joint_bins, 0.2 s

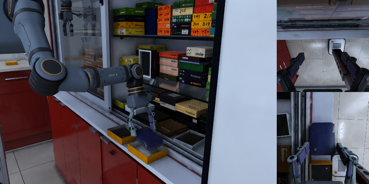R joints -10 47 102 28 -92 98, 389 -474 85, 0 -31 -95, -100 -1 0, 82. L joints -1 136 118 132 -70 20, 402 337 427, 0 0 -100, 0 -100 0, 106. Torso joints 799. Camera -97 -1110 459, 57 78 -26, 81 -59 0

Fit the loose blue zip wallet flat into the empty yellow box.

130 122 124 123 129 125 190 128 128 128 128 128 128 255 128
